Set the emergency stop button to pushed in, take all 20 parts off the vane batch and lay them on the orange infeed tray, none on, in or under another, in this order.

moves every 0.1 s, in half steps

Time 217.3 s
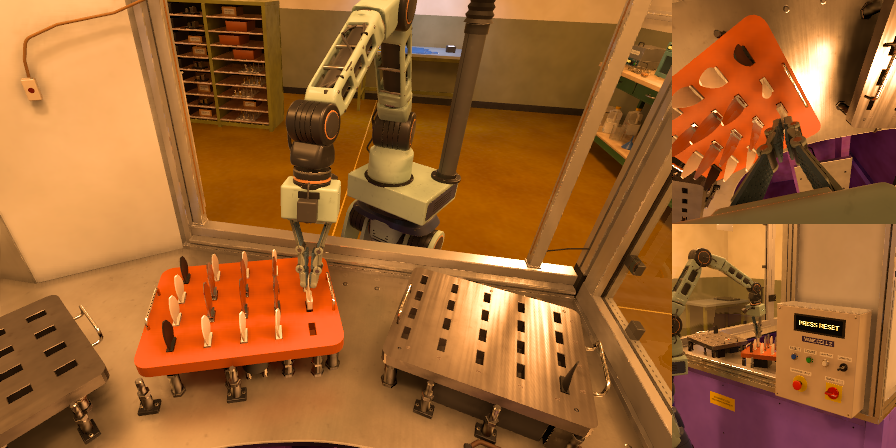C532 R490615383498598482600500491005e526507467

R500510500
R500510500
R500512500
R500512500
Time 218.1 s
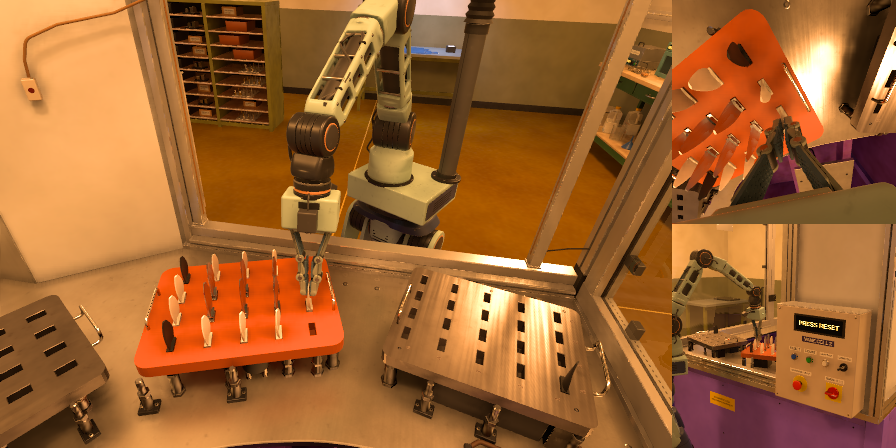C532 R490620383498598482600500491005e525508465

R500504500500500500524
hold
hold
hold
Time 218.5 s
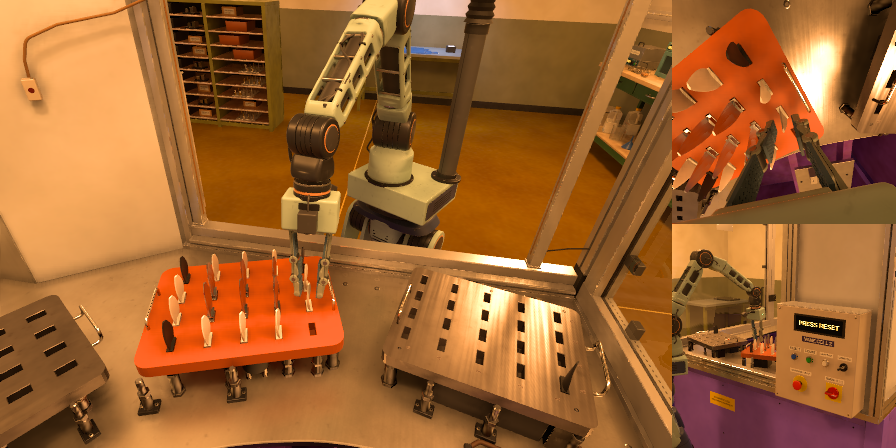C532 R490620383498598482600500491030e525508464

hold
hold
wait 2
R501478501
R507456499500502500500
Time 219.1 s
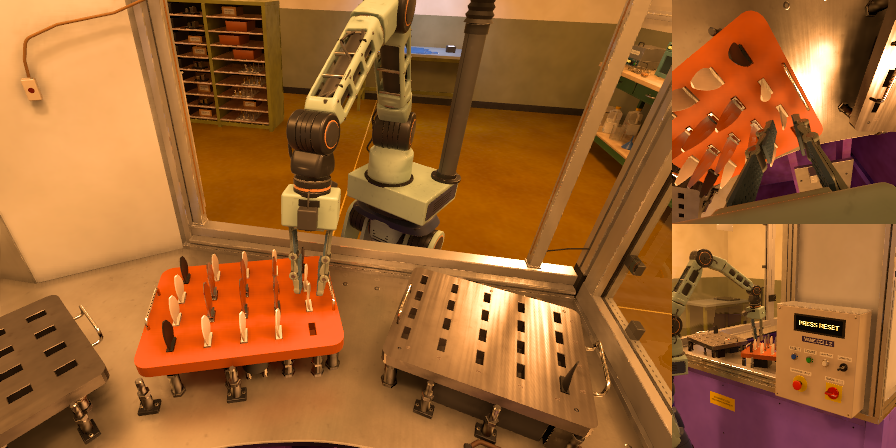C532 R490617383498598482600500490030e525508465

R530444489497506500500
R559446479497508500500
R582466469496512501500
R595488465494514503500
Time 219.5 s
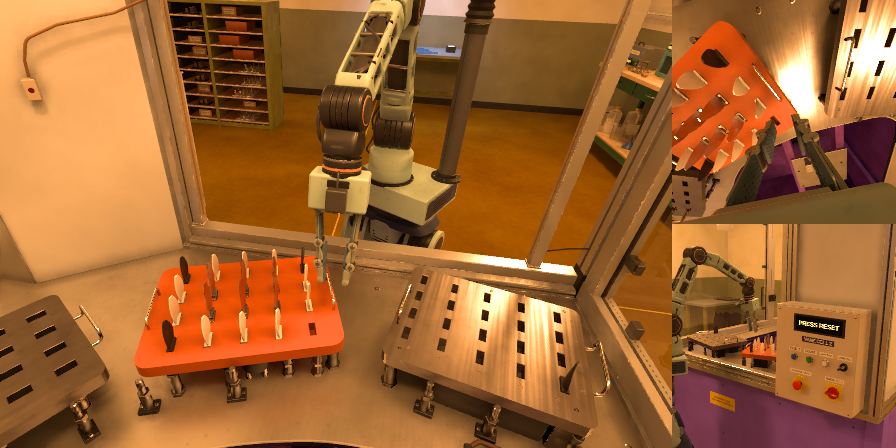C532 R505608377496598479598500483030e531505469

R599502464494514503500
R601500462494516503500
R599500464494516503500
R601502462494514503500
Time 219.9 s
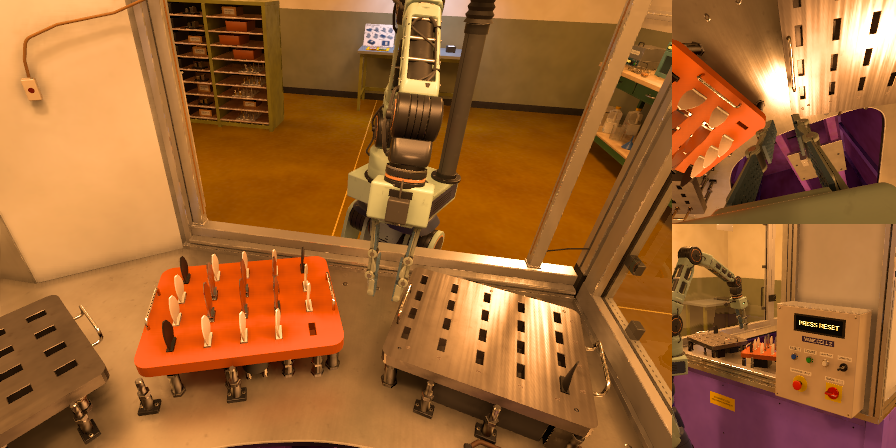C532 R524608370492597476596502473030e541505467

R598502462494514503500
R598500462493516501500
R601500462491516502500
R599500464493514504500
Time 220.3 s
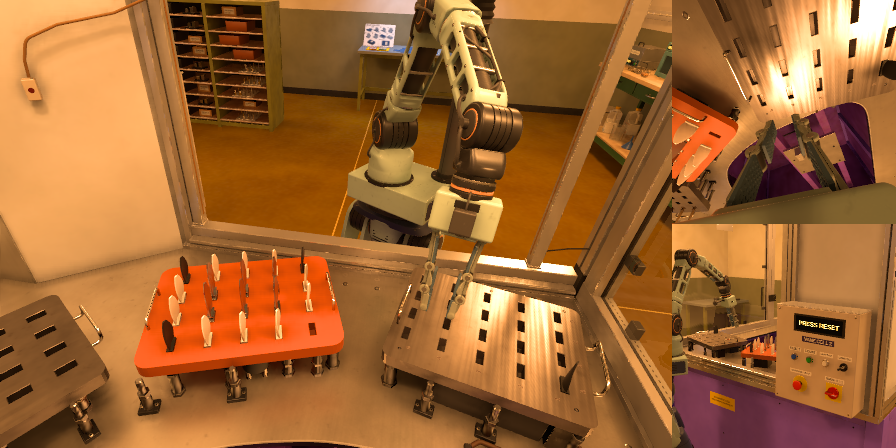C532 R549608361486595473592502460030e551508462

R602502464494514503500e561526475
R601500462493516501500
R601500462493514501500
R598500462491514502500
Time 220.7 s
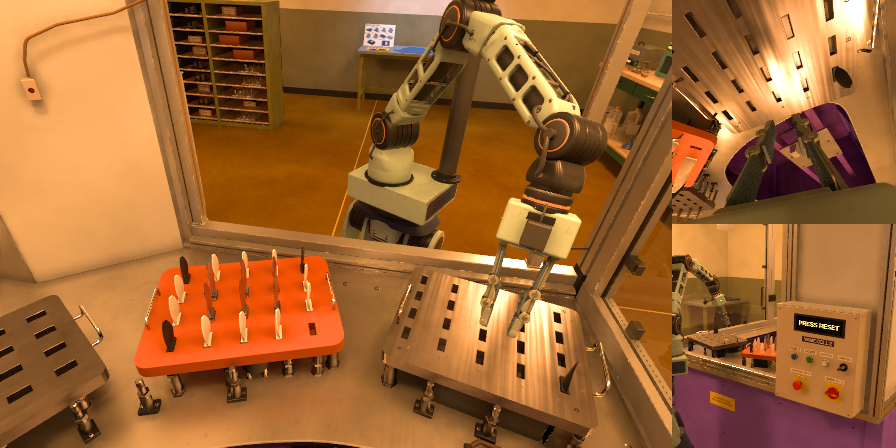C532 R571608353481594471587501450030e564515456

R599502464491514502500
R599502464494514503500
R592508465494514503500
R581516470493512501500
